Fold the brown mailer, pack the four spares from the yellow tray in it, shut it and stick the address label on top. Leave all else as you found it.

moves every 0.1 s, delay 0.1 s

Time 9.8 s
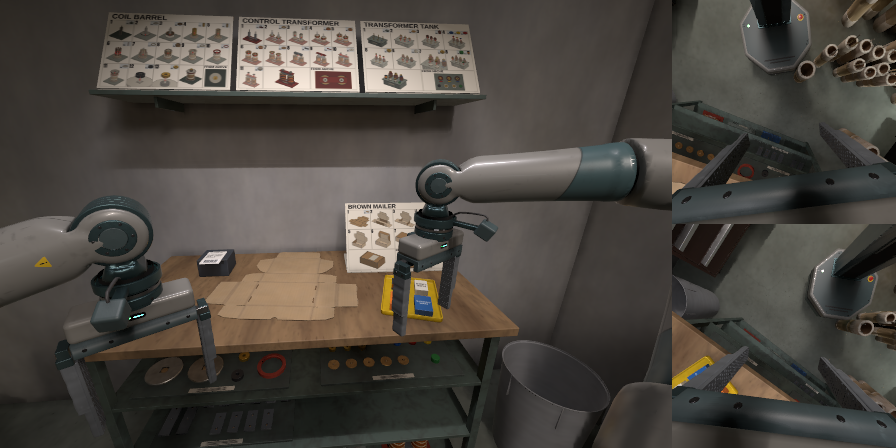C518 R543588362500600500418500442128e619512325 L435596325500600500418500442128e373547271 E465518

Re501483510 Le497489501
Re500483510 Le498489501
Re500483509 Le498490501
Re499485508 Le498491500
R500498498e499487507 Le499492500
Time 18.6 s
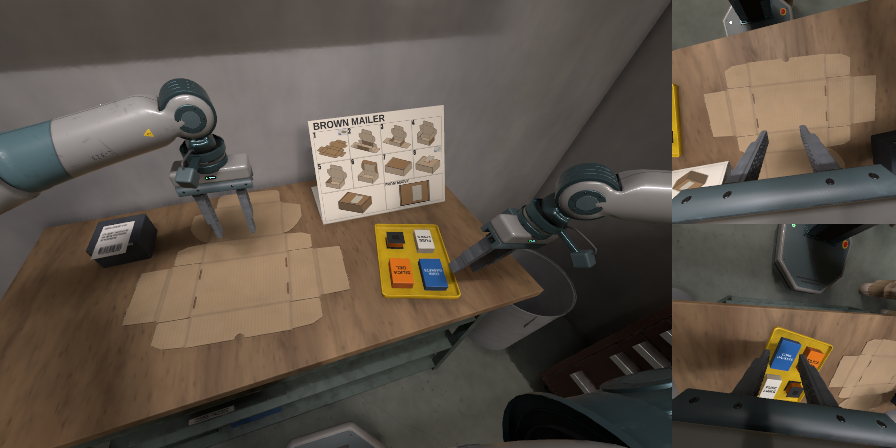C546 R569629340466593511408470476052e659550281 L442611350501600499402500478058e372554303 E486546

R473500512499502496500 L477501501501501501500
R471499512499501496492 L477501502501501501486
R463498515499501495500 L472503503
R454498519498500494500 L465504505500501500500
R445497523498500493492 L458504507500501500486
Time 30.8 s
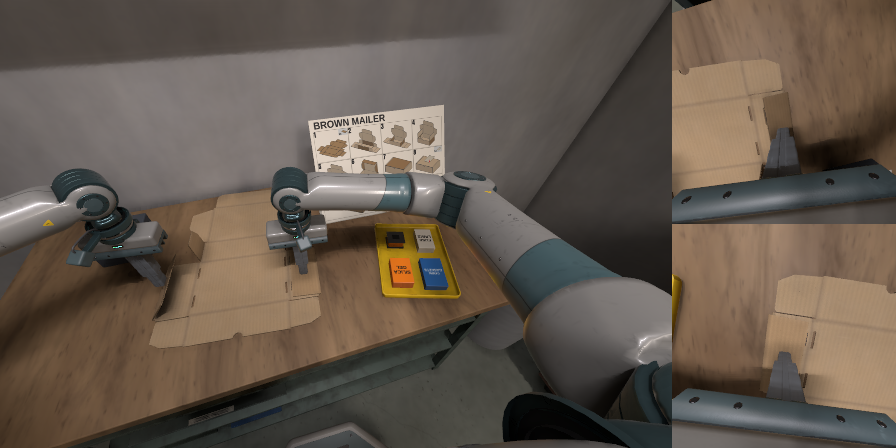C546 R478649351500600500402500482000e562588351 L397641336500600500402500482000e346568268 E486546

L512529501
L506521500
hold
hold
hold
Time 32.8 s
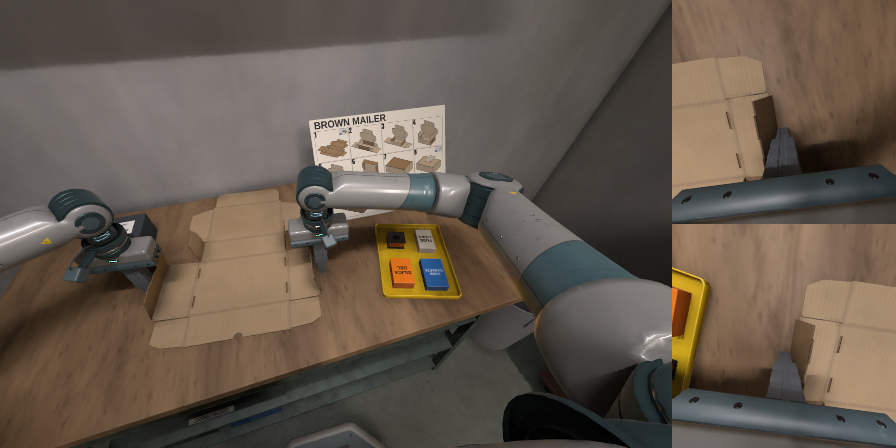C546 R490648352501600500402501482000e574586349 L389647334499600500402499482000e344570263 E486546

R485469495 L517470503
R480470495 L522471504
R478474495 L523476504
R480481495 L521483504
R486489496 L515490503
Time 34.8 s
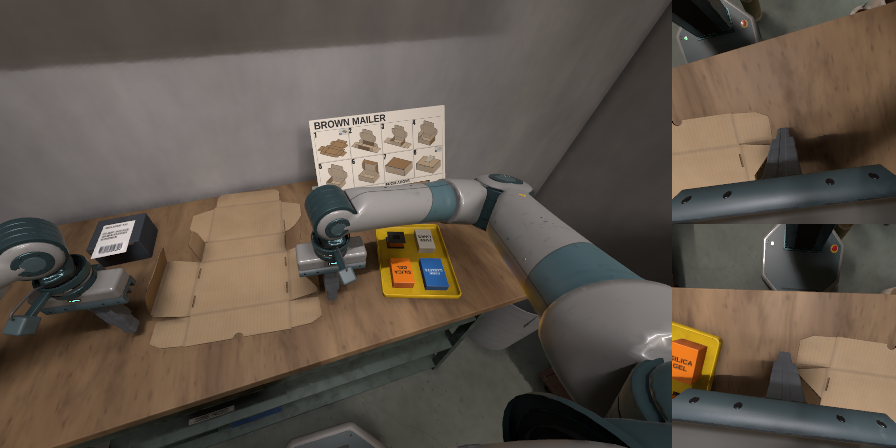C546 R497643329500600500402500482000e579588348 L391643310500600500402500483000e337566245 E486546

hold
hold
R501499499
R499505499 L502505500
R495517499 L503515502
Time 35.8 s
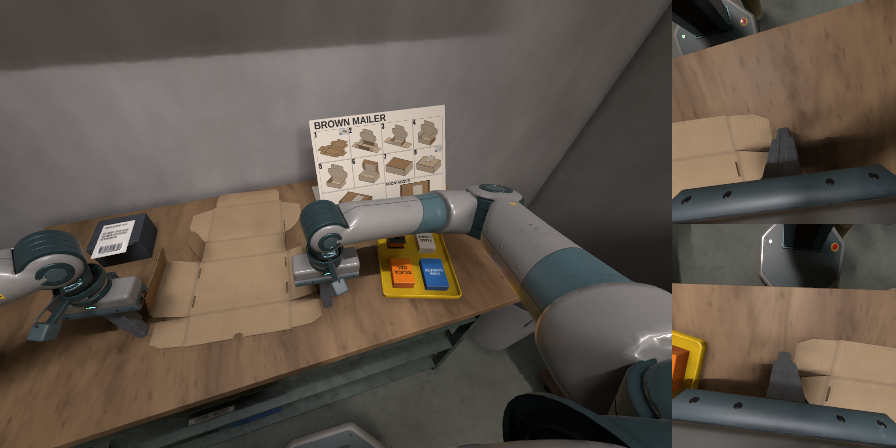C546 R494650328501600500402501482000e576593347 L393651311500600500402500482000e338570247 E486546

R488495497 L510496501
R492488498 L508488501
R495480500e494484507 L506480501e500490505
R492473498e491472511 L510472501
R487469496e486467513 L515469502
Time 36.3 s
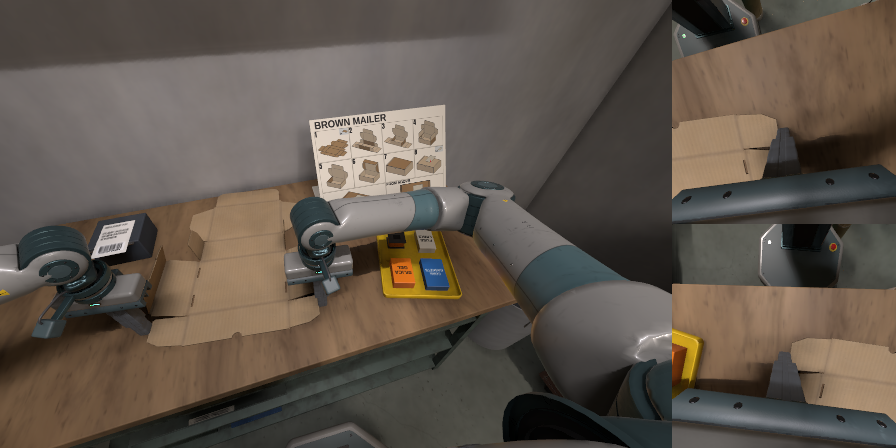C546 R491646328501600500402501483000e572589349 L395646311499600500402499482000e339568249 E486546

R481469495e479470512 L520470503
R476473495e474479509 L526473504
R469480494500500503500 L533479505501501497500
R462488493499500505500 L541487507501501495500
R456499492499500509500 L547497508502500492500
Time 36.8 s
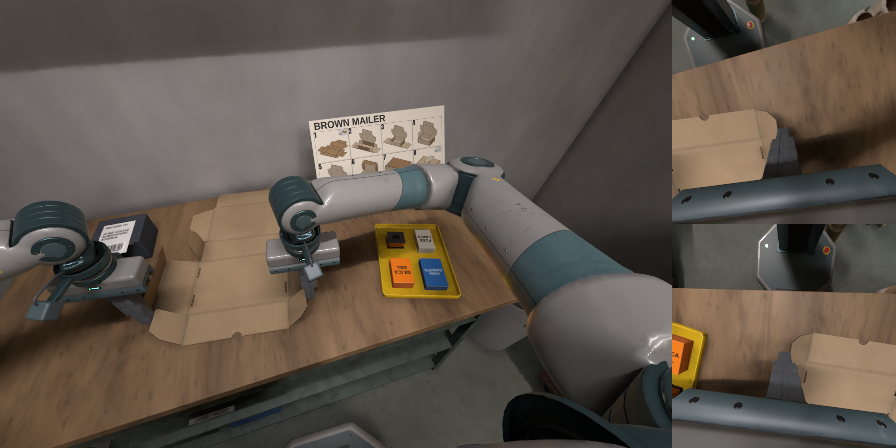C546 R484636327501600500401501483000e564581353 L402637313500600500402500483000e340566255 E486546

R456506491498500512500 L547505508502500489500
R460513491498500514500 L544512506503500487500
R465519491498500514500 L539519504503500486500
R473524493498500512500 L531524503503500488500
R481525496499500509500 L522525503502500491500
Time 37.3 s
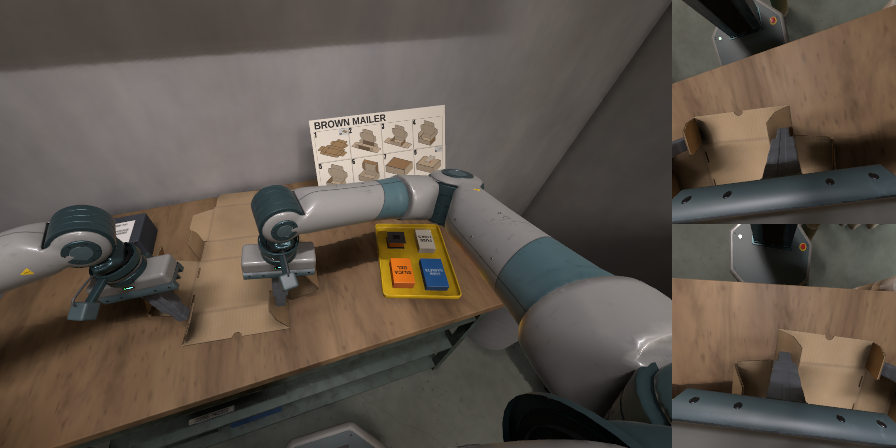C546 R468641323486599497403485483000e557587351 L419640315514599503403515483000e343570261 E486546

R488523498 L515522502
R494518499 L509518501
R498511499 L506512500
R500506499
R503496500 L500496499
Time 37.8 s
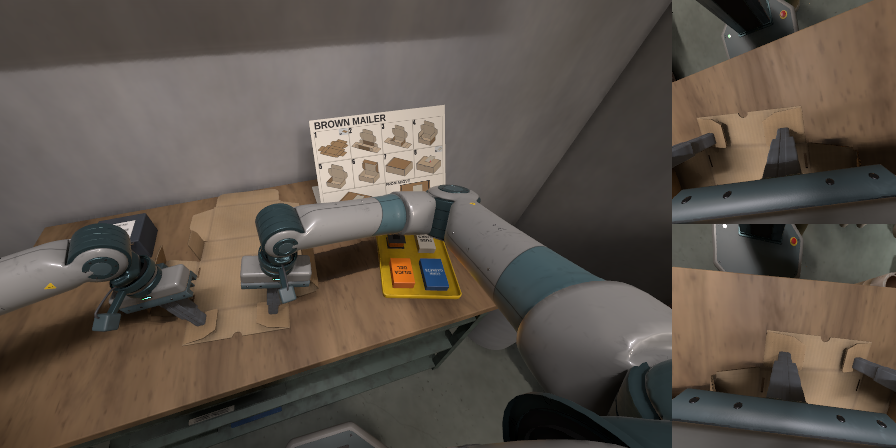C546 R463648323480598497404479483000e557594348 L424648316520598504404521483000e345576261 E486546

R508483501 L495483498500500501500
R517473502501500496500 L486473496499500504500
R527469504502500491500 L475469494498500509500e495475500
R537470505503500486500 L465470492497499513500e496476500
R544472506503500484500e502461512 L456473492497498516500e497475499
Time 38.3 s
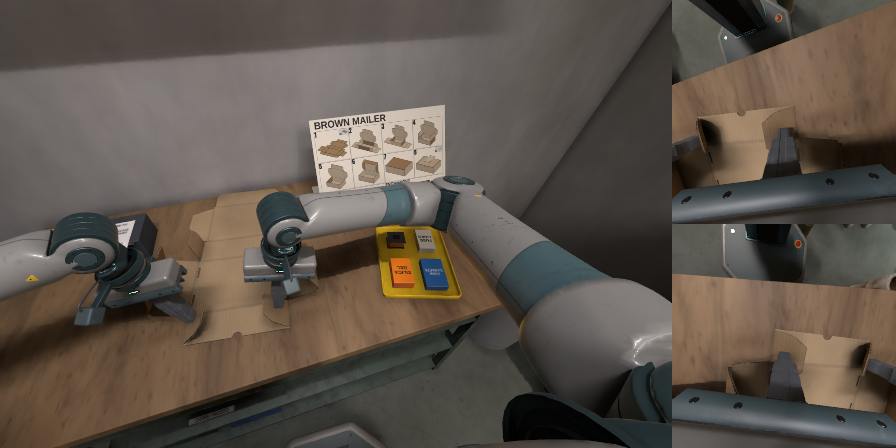C546 R468641324485599498403484483000e558590350 L419641315515599503403516483000e343572260 E486546

R540469501507500486500e499449514 L460476494497494515500e496481498
R527463491512500492500e489443513 L471479497498488510500
R507466486517500497500e473442511 L484482500499482506500
R487479488519500501500e459453506 L493483502499479502500
R480491493517500502532 L497483504500477501500
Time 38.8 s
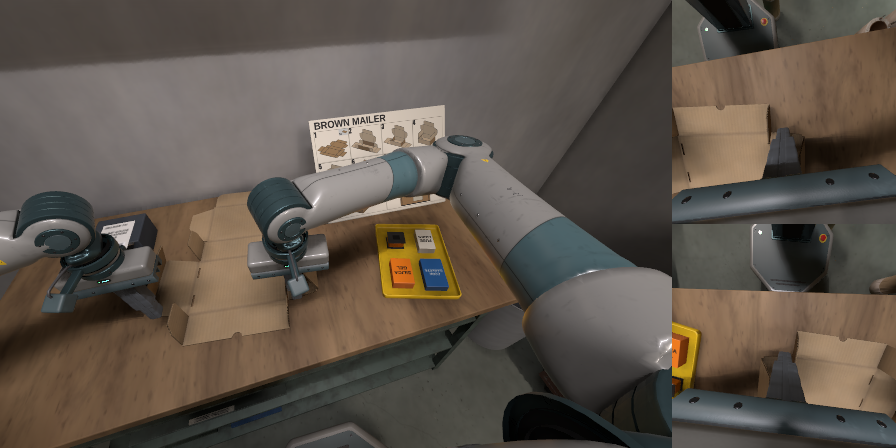C546 R478629322497599512402499482000e556571355 L406633314501600501405501470000e341565258 E486546

R484498498 L500482506500477500500
R492499499 L501482506500477500500
L502481506500477500500
L501482505500477500500
R501499499500500500500 L501482505500477500500
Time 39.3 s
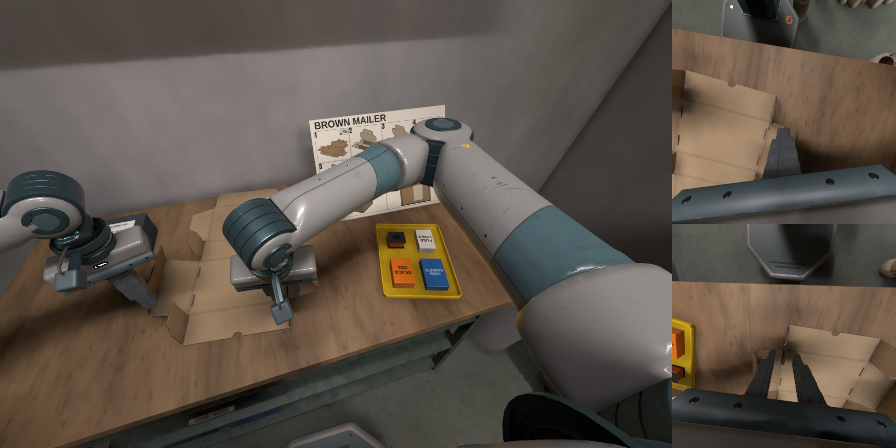C546 R474628322495597524402500482032e545564355 L406625316500600501421501439000e342562260 E486546

L500485503500480500500
hold
hold
hold
hold
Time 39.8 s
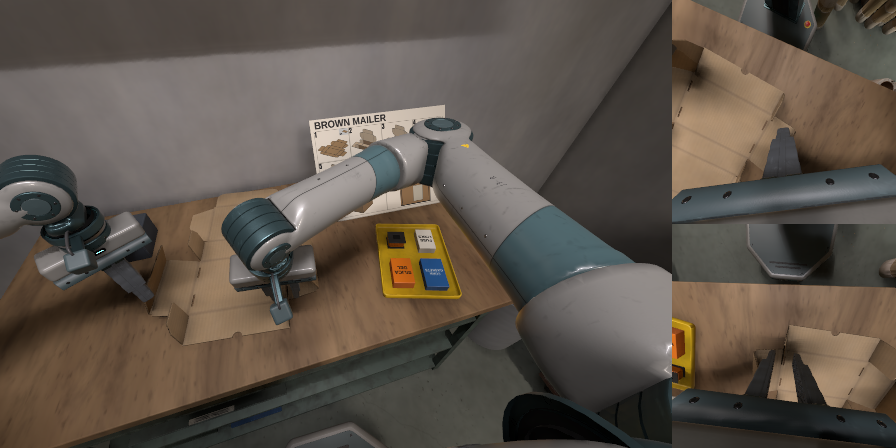C546 R474628322496597524402500482032e545563355 L406622317500600501433501426000e342560261 E486546

hold
R499511500506500501500e493503499 L503500505500493500514
R498523500512500502500e481498497 L504500512500485500527
R499533500517500503500e475504496 L504502517500480500500
R499534500518500504500e473510494 L504502519501477500513
R499528500515500503500e475510494 L504503519501477499500
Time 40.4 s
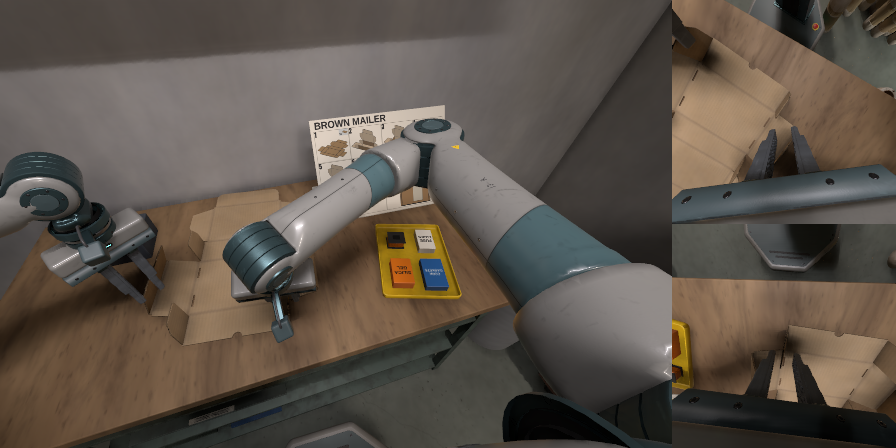C546 R473634322494594533402500483032e540564354 L406622320500600500442500419027e343561263 E486546

R499519499510500502500e480505495 L504502519501476499513
R499510499506500501500e486499497 L505503519501476499500
R500505500503500501468 L505503519501476500513
R500502499 L506503519501477500500
R501500500499500500500 L506503519501477500514
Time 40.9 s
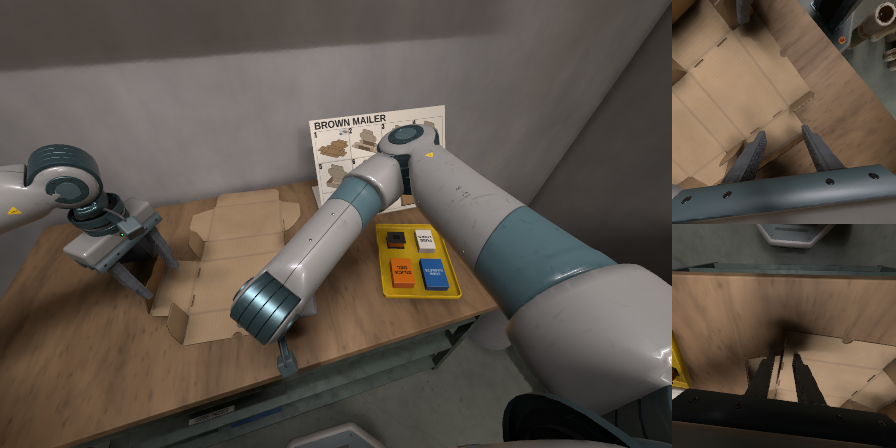C546 R472642322492588546402500483018e533566353 L408624329501600502474502403066e347562270 E486546

R500498501493500499500 L506503518502477500500
R500496504486500497500 L505504518502476500513
R500495506480500496500 L504504518502476499500
R500495507477500496500 L504503518501478499500
R499495508476500497500 L503501514501484499500
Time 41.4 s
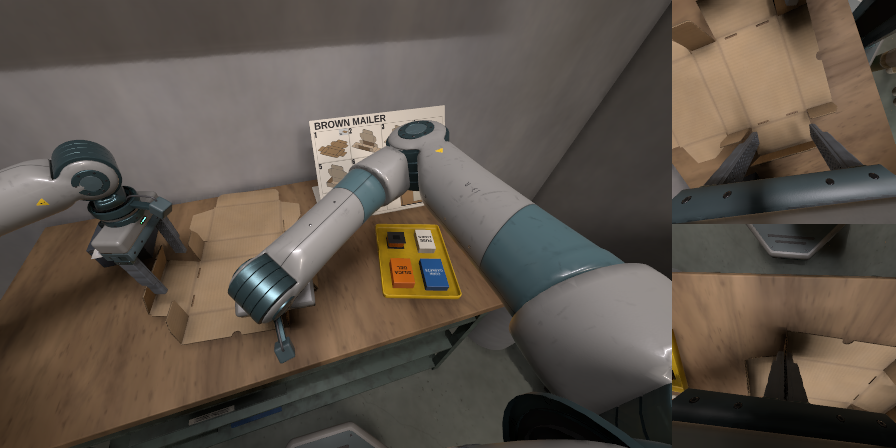C546 R472641323494593536402501483002e538564354 L409626336501600503503503400093e349564274 E486546

R499496508475501497500
R499496509475501497500 L502499503
R499497509475501496500
R499498509475500496500
R499498509475500496500
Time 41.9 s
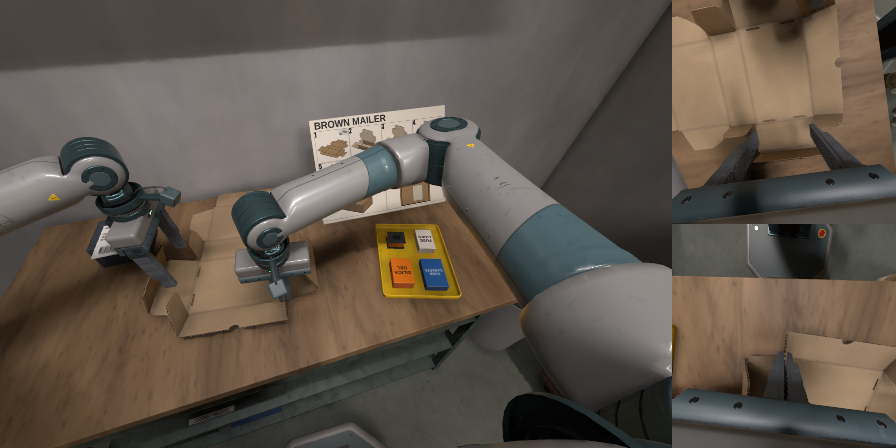C546 R471639327500600501402501483002e550564355 L410626339501600504517504402093e350565275 E486546

R499499509475500496500
R499500509476501496500e499514498
R499501509477501497500e496514498
R499501509477501497500
R500502509477500497500
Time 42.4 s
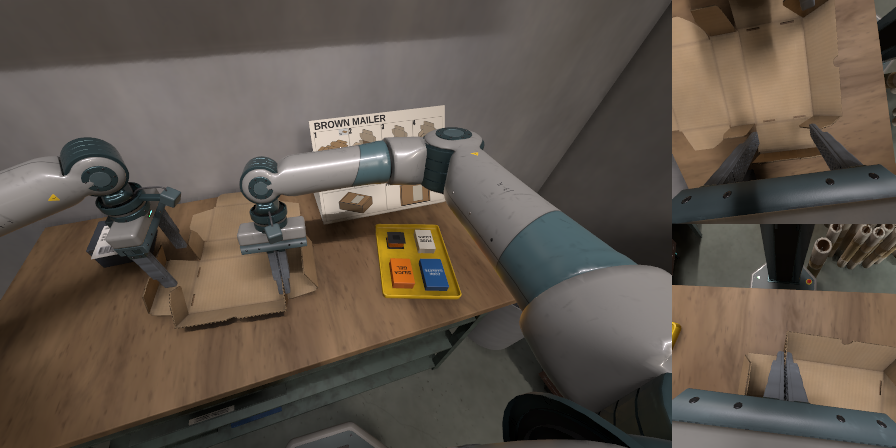C546 R470638331506594467402500483002e551569355 L410626339501600504517504401093e350565275 E486546

R500502509477500497500
R500503508477500496500
R499504508478500496500
R499506509484500497500
R499508509
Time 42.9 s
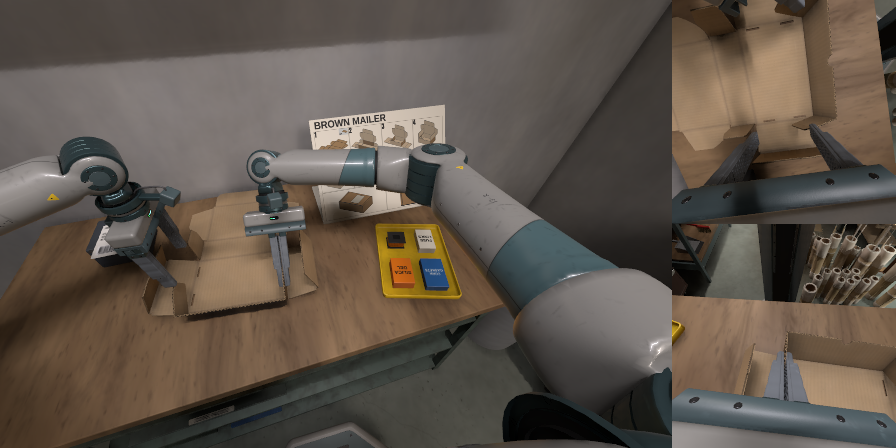C546 R470638334511578439402500483002e543577352 L410626339501600504517504401093e350565275 E486546

R499511511
R500513512
R499515512
R499516511
R500513508
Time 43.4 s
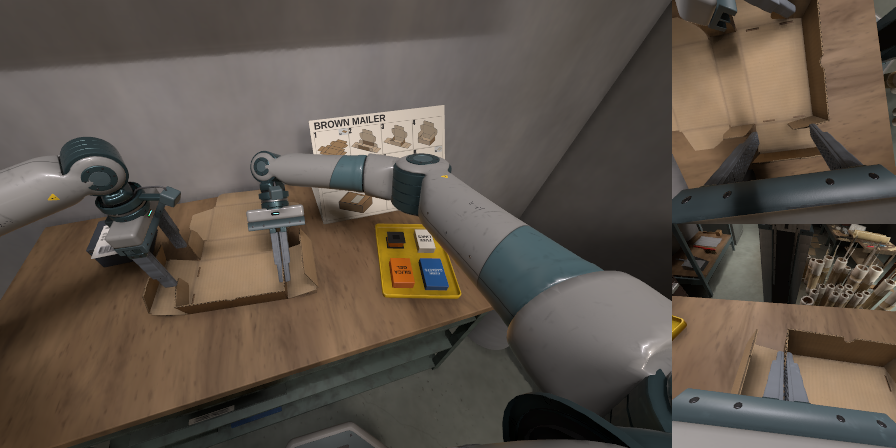C546 R469641339512574434402500483002e539579352 L410626339501600504517504401093e350565276 E486546

hold
hold
hold
hold
hold
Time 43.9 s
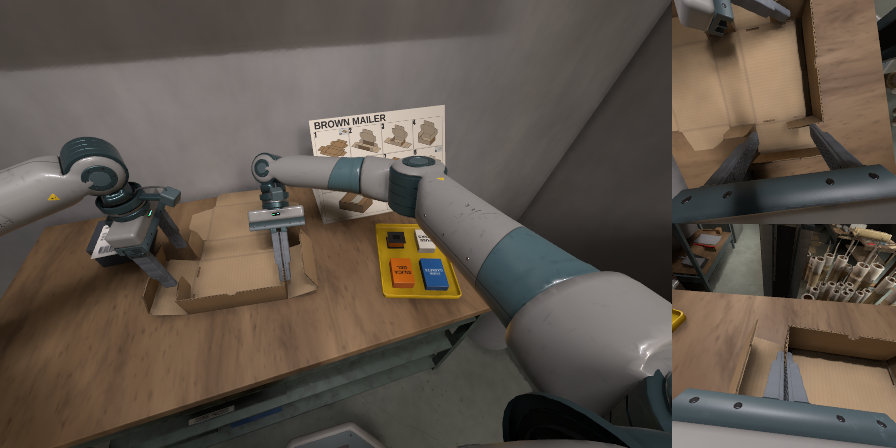C546 R469643340512574434402500483003e538580351 L410626339501600504517504401093e350565275 E486546

L500505502508499502500e497501494
L500510504515499503500
L500511503519499504500
L501508501518500503500
L502504500512500502500
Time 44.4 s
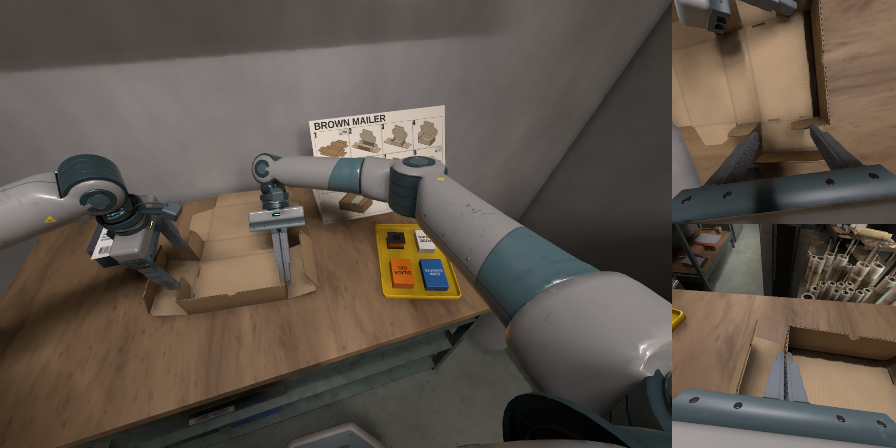C546 R469644340511575434402500483002e538580351 L409629340498598518517518403093e348566272 E486546

R501503499502500500530
hold
L501501500501500500500
L501501500
R501496502502500500500
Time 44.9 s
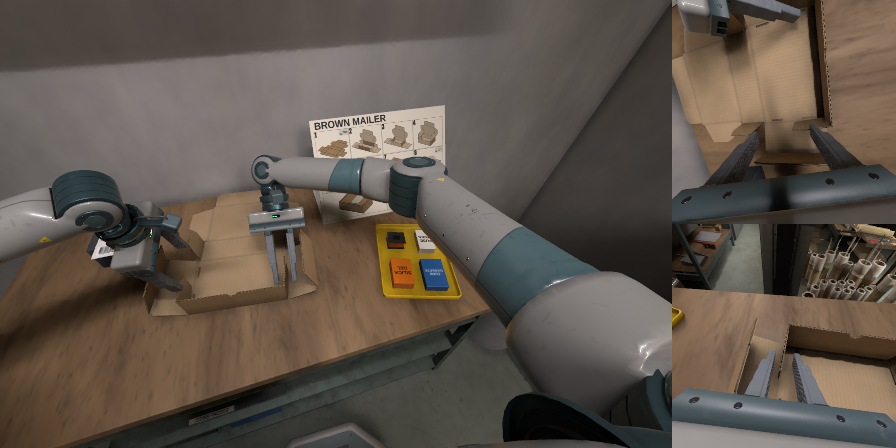C546 R469645340512575435402500483032e539580351 L410630340497597526517526405093e346567268 E486546

R499482515508500502500 L500501502
R497466530515500503500 L500501503502500501500
R494458546521500504500e503454509 L500501503
R493459557525500504500e499451508
R492466564526500505500e496456506
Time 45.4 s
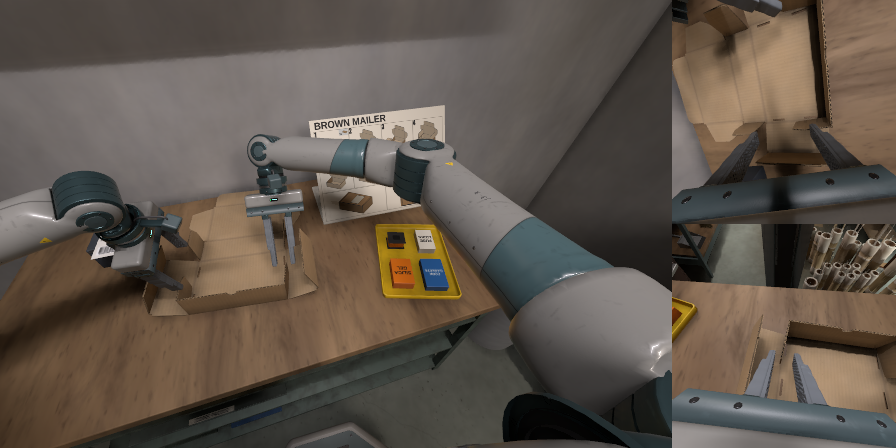C546 R467634352509587451402500483032e540568354 L409630341496596527517527405093e346567268 E486546

R491474568526500505500e494463503 L500501501501500500500
R491490569526500505500
R491504565525500504500
R493509547519500503500
R496507527
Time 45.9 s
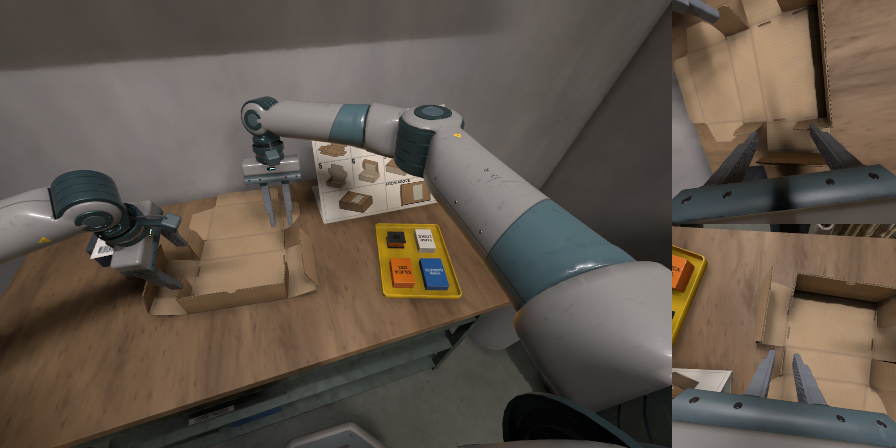C546 R464629376504598479401500483032e539558354 L409629341497596527517527405093e346567268 E486546

hold
L501500499
hold
hold
hold
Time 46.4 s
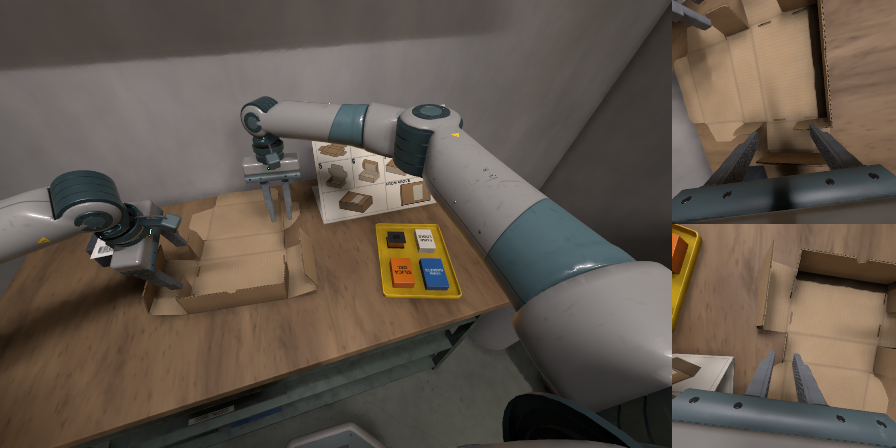C546 R463631380503599486401500483032e538558354 L409629341497596527517528405093e346567268 E486546

R501512500494500500500
R500525500488500498500
R500535501484500497500 L501501500
R499536500483500497500
R499529499486500498500
R498520497490500499500
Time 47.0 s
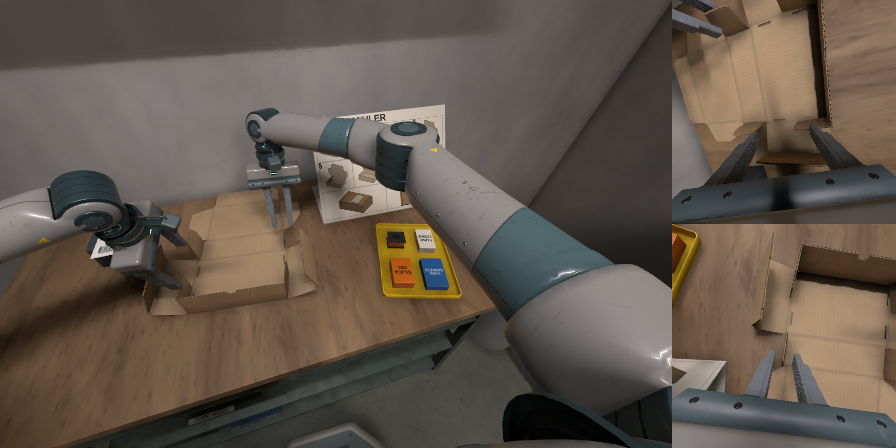C546 R462639381505596472401500483032e529565351 L409629341497596527517528405093e346567268 E486546

hold
R499504497
R500501498
hold
R501500499
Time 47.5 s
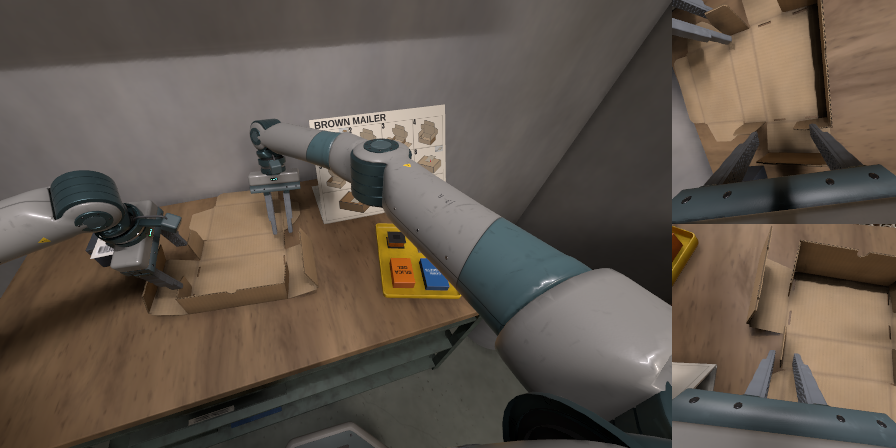C546 R461645381506593463401499483032e520570348 L409629341497596527517528405093e347567268 E486546

R501500499500500500468
hold
hold
R501499498
R501499498501500500500
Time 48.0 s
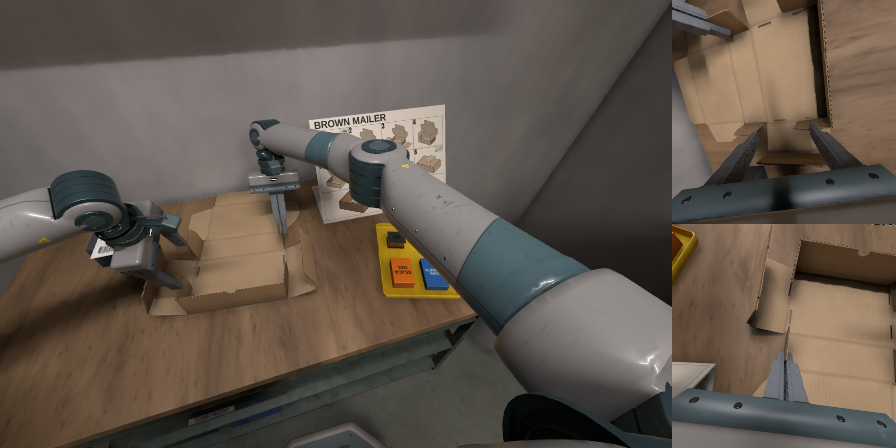C546 R461645381506593463402500483002e519570348 L409629341497596527517528405093e346567268 E486546

R501497498505500501500
R502494497511500502500
R502492496516500503500e543486516
R503491495519500504500
R503491494521500504500
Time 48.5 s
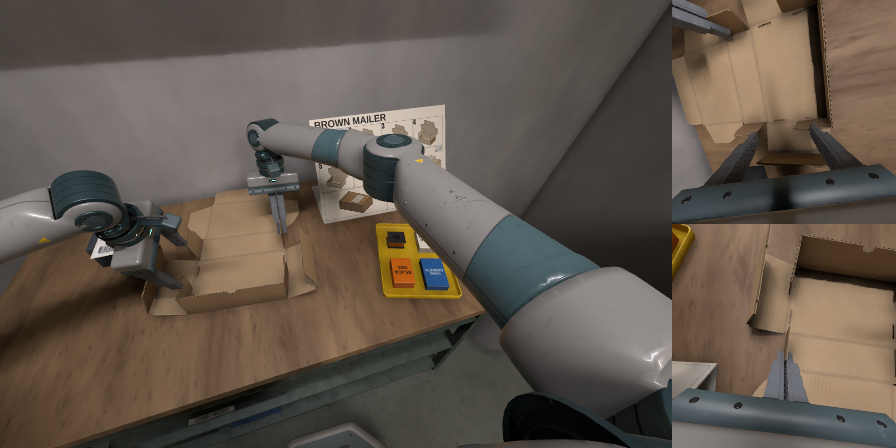C546 R461644381505596472402501482002e527568351 L409629341497596527517528405093e346567268 E486546

R503490492523500505500
R502490491524500505500
R502491490525500505500
R502492490524499505500
R502493489524499505500
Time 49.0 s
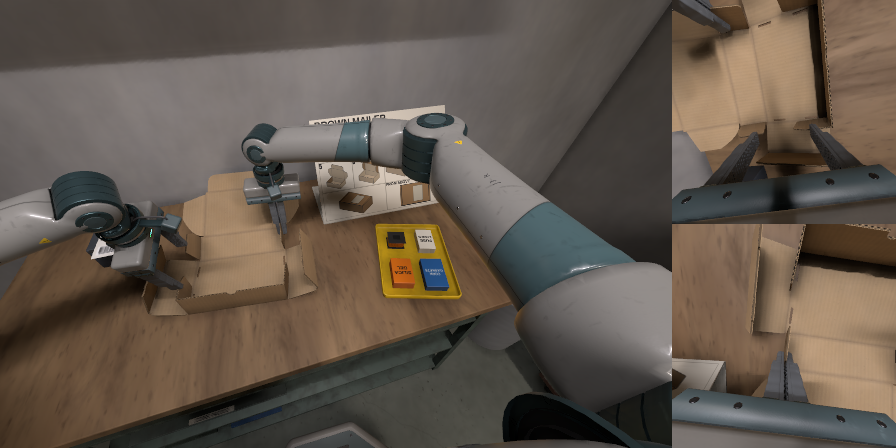C546 R462641378500600507401501483002e545560355 L409630341497596527517528405093e346567268 E486546

R502494489524499505500e513488502
R502495488524499505500
R502495488524499505500
R502496487524499505500
R502497487524499505500
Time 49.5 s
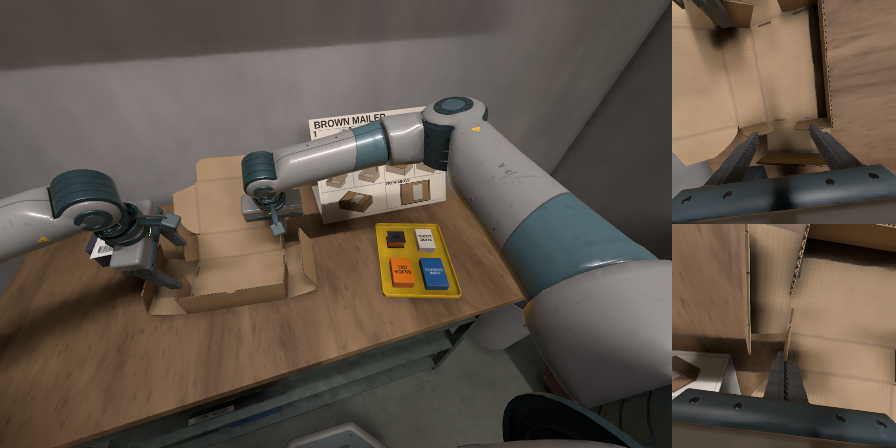C546 R463637374493591540401500483002e549555356 L409629341497596527516528405093e346567268 E486546

R502499487524499504500
R502500487523500504500e485511498
R502501487523500504500e481515497
R502502487522500504500e478517496
R502503487523499504500e477522495
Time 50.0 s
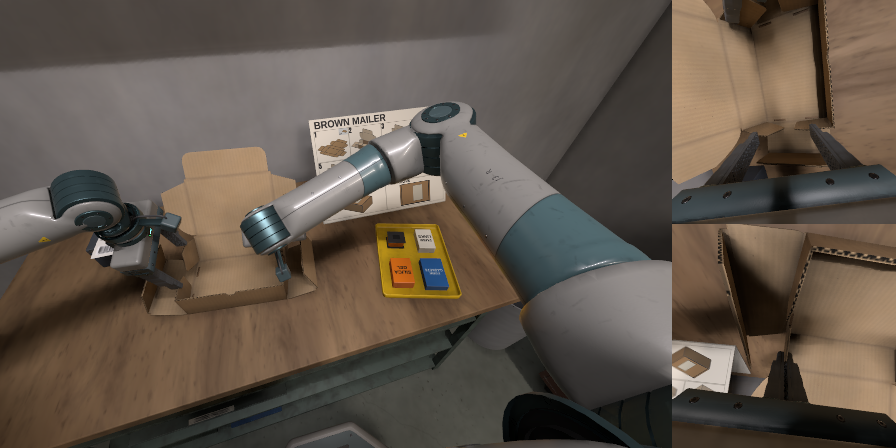C546 R463637370488572569401500483002e543560355 L409630341497596527517528405093e346568268 E486546

R502504488520499504500e479521495
R502504491514499502500
R501504495506500501500
R501503497501500500500
hold
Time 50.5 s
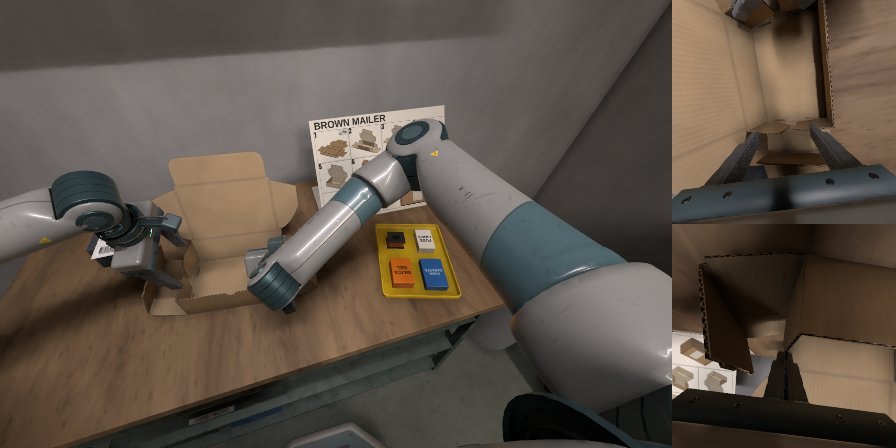C546 R464637367485553583402500483002e537565354 L409629342497596527517528405093e346567269 E486546

hold
hold
R500502499 L500505501493500499500
R499500499 L499509501486500498500
L499512502483500497500
L500512501484500497500
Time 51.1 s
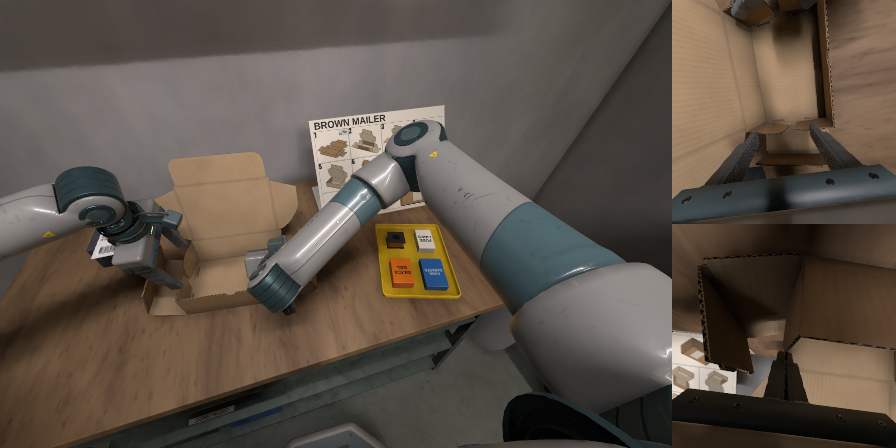C546 R464637367485553583402500483002e537565354 L409630342498598522517522404093e347567271 E486546

L501510500
R500500499500500500530
L501505497498500500500
R500498499499499500500 L501505495498500500492
R501490496493498502500 L501506494497500500500
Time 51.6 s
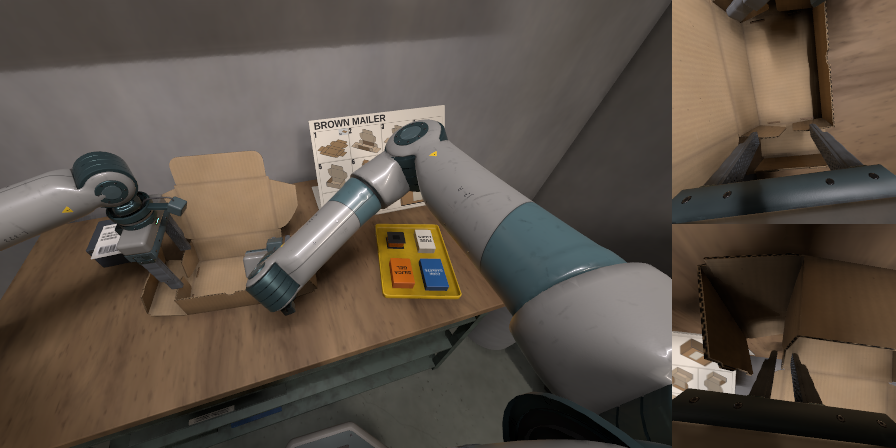C546 R463637366485554583402499483033e537565354 L409633342500600508517507402093e350567275 E486546

R502482491486496504500 L502506494496500500490
R502476487481495507500 L502506494495500500500
R502473485478494508500e546473506 L502506495495500499493
R503473484477493508500e549472505
R504474483476493508500e551475503
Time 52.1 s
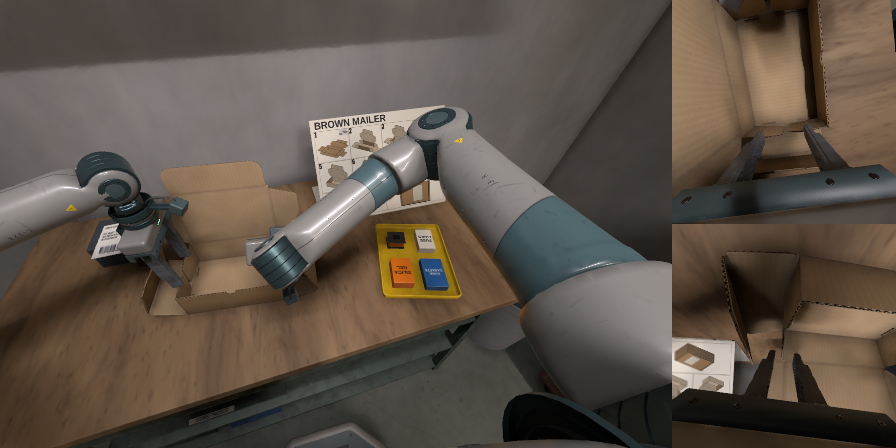C546 R464631363478567571403491479032e547559356 L409634341501600503517503402071e351568276 E486546

R506476481476493508500e552479500 Le502503502
R508477480476493508500e553483498 Le502504502
R511480479476493508500e555487496
R514482480476493509500
R517484483476493509500
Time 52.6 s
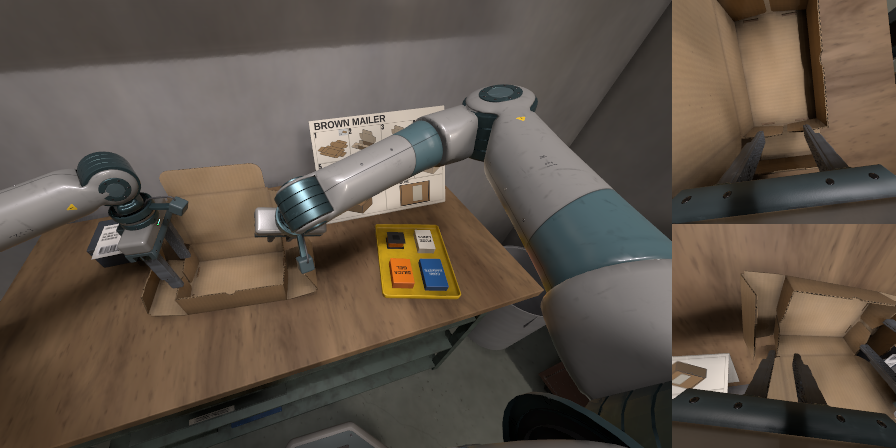C546 R466622355464584541407472476032e571550355 L409634340501600502517502402071e351568276 E486546

R520486487476494508518
R523487493476494508500
R525487498476493508528
R525490502476493509500
R522496503477494509529
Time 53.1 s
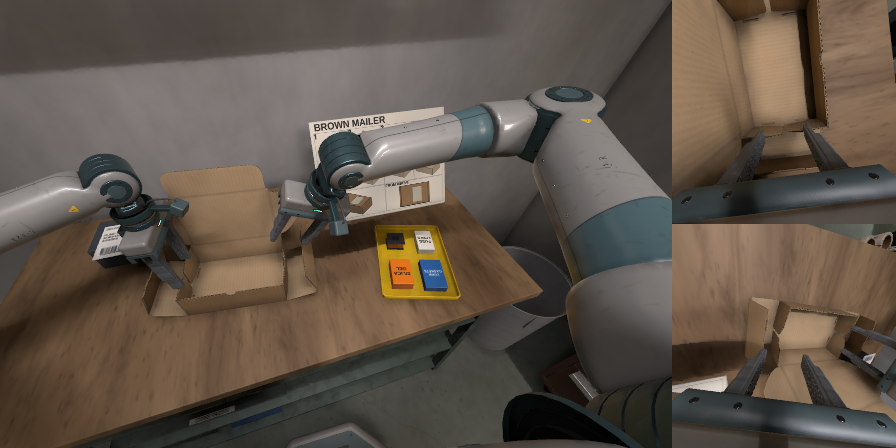C546 R474618352454588513412457479078e589550352 L409635341501600502518502402071e351569276 E486546

R514517502483496507500
R506535501489497504500 L501505498499500500500
R502535499
R500523499
hold
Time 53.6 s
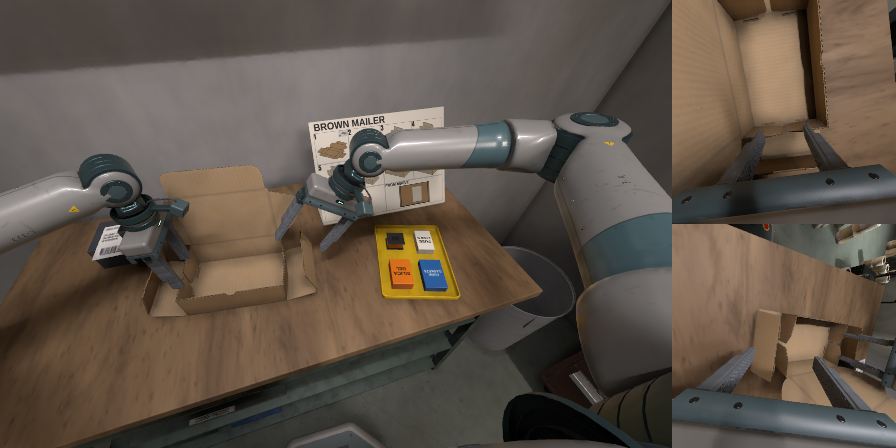C546 R479624352446584491417446485107e598559348 L409635340501600502518502402071e350569276 E486546

hold
hold
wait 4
R499499500
hold
hold
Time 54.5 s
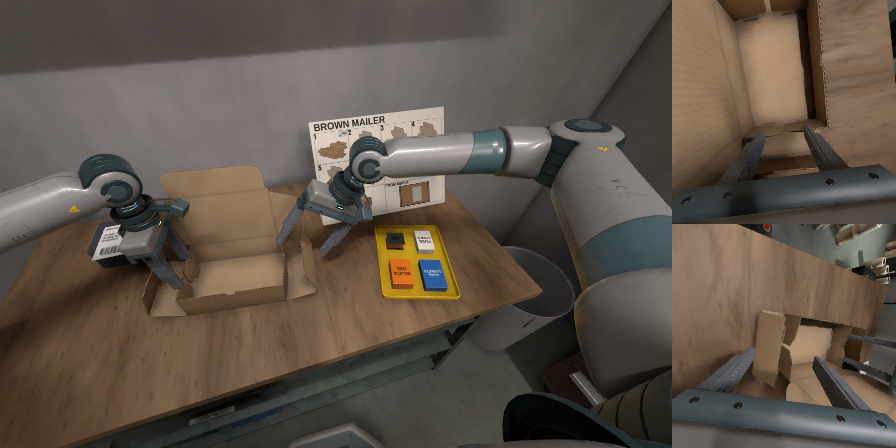C546 R479627352447584490417446485107e598561348 L409635340501600502518502402071e351569276 E486546

hold
R498511498
R495523497500501501500
R493534496
R491538496
R488533496
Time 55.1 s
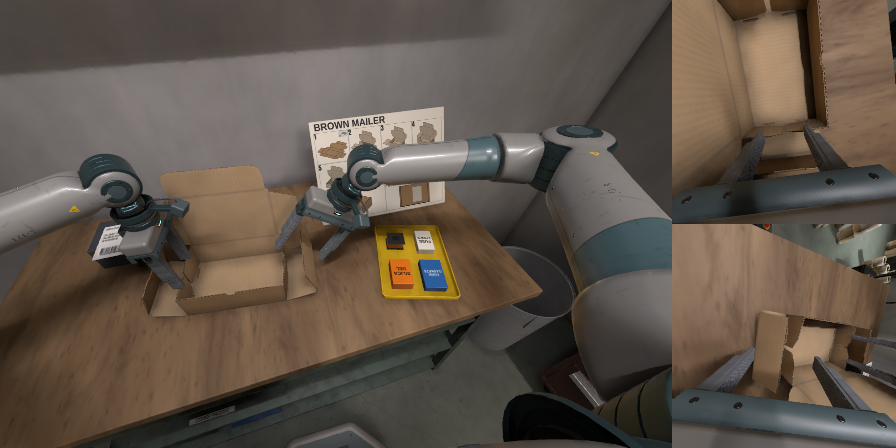C546 R477632352446584490418445486107e597564348 L409635340501600502518502402071e351569276 E486546

R485525496
R485511497
R487499498
R487488497e486491506
R485480496e485486507
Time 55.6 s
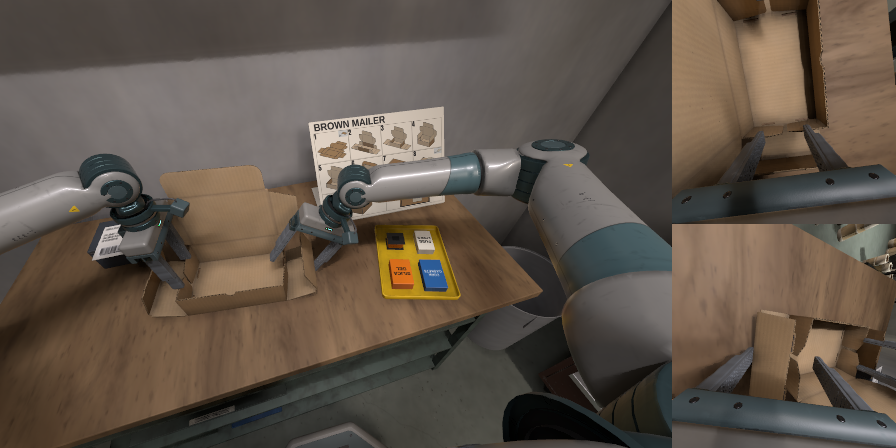C546 R472641351446584490418445486108e592570349 L409635340501600502518502402071e351569276 E486546

R480476496e481485508
R476475495e478489508
R473478495500500501500e477491508
R473482495500500502500e480497506
R473487494500500504500e480500505
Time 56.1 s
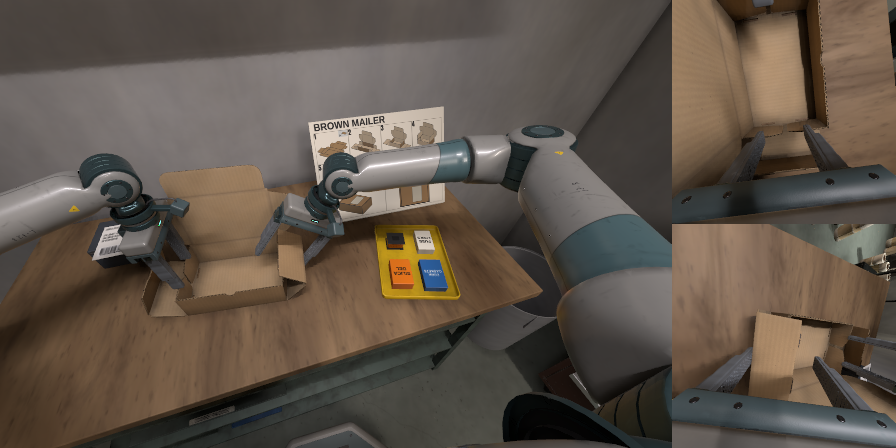C546 R464632350446584491418445486108e583564352 L409634340501600502518501402071e351569276 E486546

R475491495499500505500
R486497496499500505500
R500503499499500504476
R509507501500500499500
R511510502501500494463
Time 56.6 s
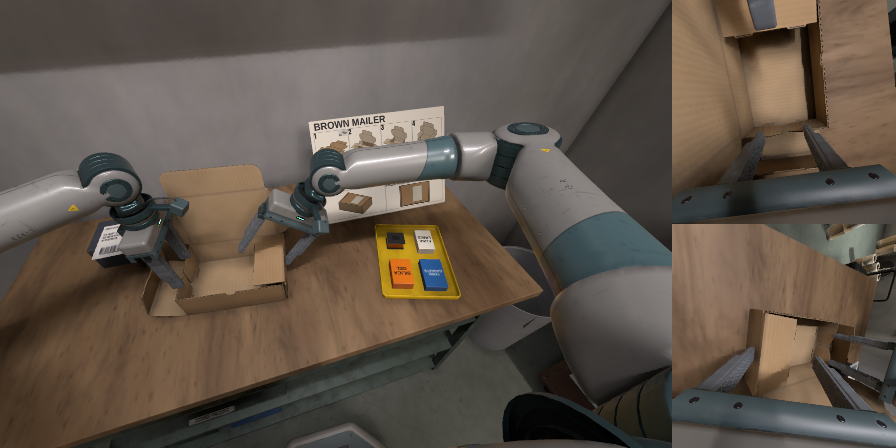C546 R458629348442581490420441486100e581565353 L409634340501600502518501402071e351568276 E486546

R507512501502500487500
R503514500503500482492
R501515499504500478500
R501514499505500477496
R502514499505500476500
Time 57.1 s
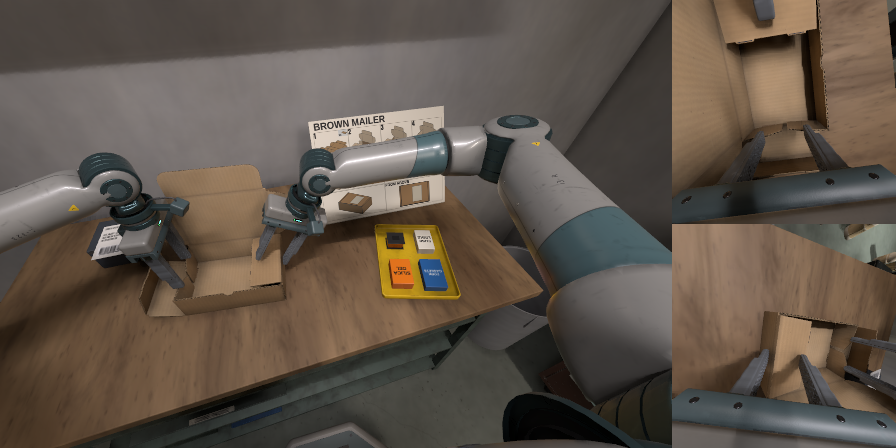C546 R460635349459591493410458485052e569559355 L409634340501600502518501402071e351568276 E486546

R503514500504500476495
R504513500504500476500
R504512500504500477492e445485500
R506510500504500481500e456488498
R506510500503500486490e467494498
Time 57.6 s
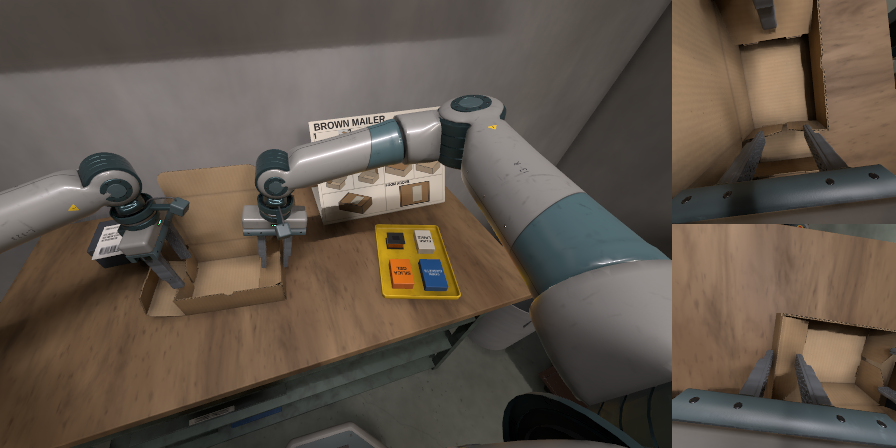C546 R462640349490599498402489483040e549553356 L409635340501600502518501402071e351569276 E486546

R507509501502500491500e482498498
R506509500502500496490
R507510498509500500490
R507513495516500502495
R508513492522500504500
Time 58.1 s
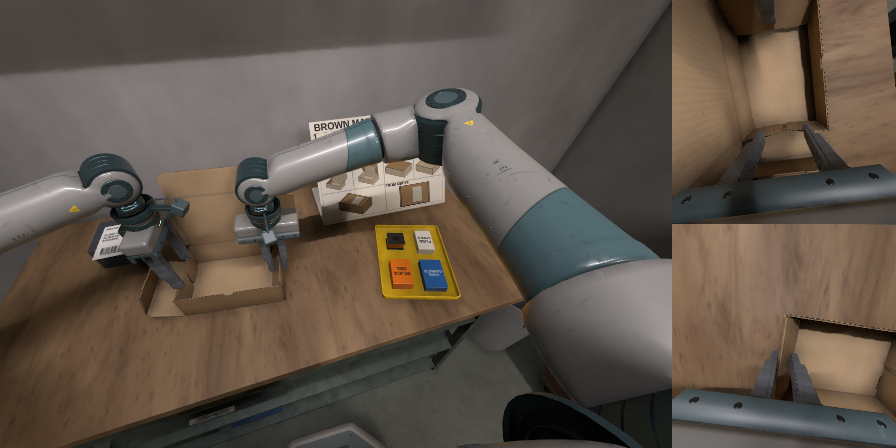C546 R463643349499600502401500483022e545552356 L409635340501600502518501402071e351569276 E486546

R509512490524500504493
R509508492525500504500
R507506494525500504500
R506503497523500504500
R506502499520500503484e481506497
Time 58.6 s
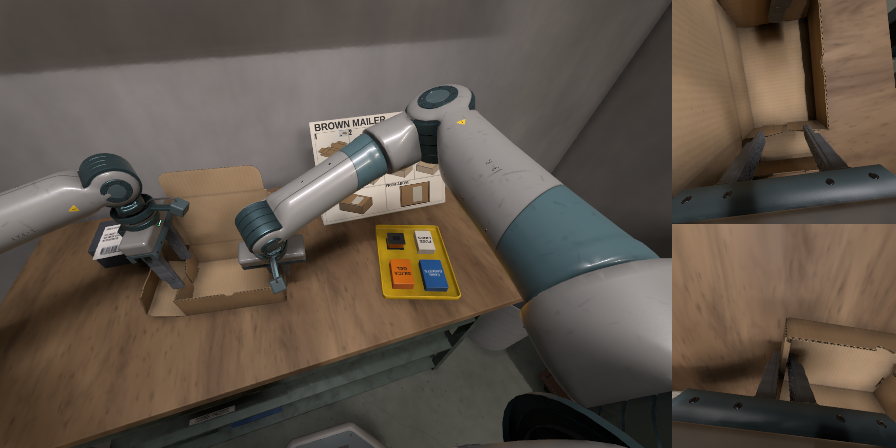C546 R465646347493593537401499483015e541552355 L409635341502600502517501402071e351569277 E486546

R505501500514500502500e484503497
Re490502498
hold
hold
hold
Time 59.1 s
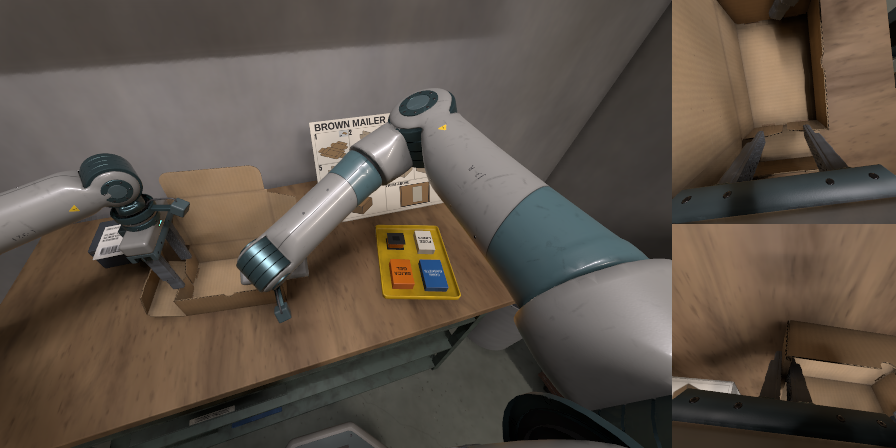C546 R466646347491586550401500483009e537552354 L409635340501600502517501402071e351569277 E486546

hold
hold
hold
L504486499499501500500
L508471500499504500485
